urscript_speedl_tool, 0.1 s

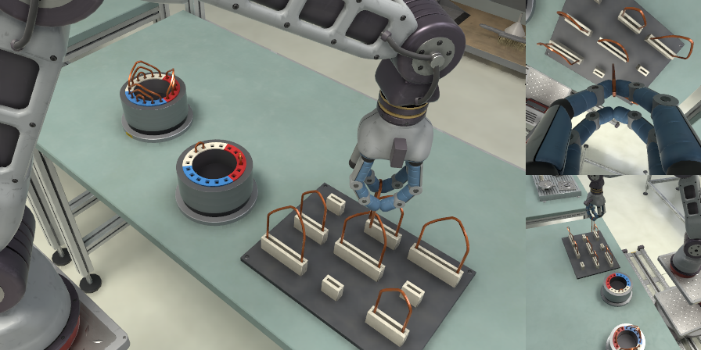R 172 541 507, 0 100 1, 99 0 -11, 0, tips 18 -4 144, 18 6 144, -18 6 144, -18 -6 144. Base. Camera 1636, 1 71 71, 100 -1 0

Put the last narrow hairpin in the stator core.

speedl(in_tool([0.049, -0.152, -0.006, -0.02, 0.00, 0.72]), a=5)
rq_move(255)
set_thumb([0.000, 0.000, 0.000])
set_index([0.000, 0.000, 0.000])
set_middle([0.000, 0.000, 0.000])
set_ring([0.000, 0.000, 0.000])
set_base([0.000, 0.000, 0.00])
